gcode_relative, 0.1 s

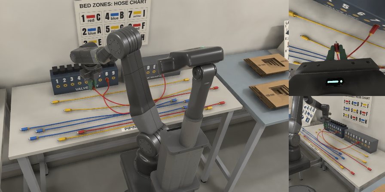R 523 184 105, 0 1 -100, 42 -91 -1, 15. Base. Camera -611 331 1006, 71 -28 -65, -33 -94 6

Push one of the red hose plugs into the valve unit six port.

G91 G1 X9.2 Y-6.4 Z-2.7 A-0.1 B-0.1 C-5.5 S0.0
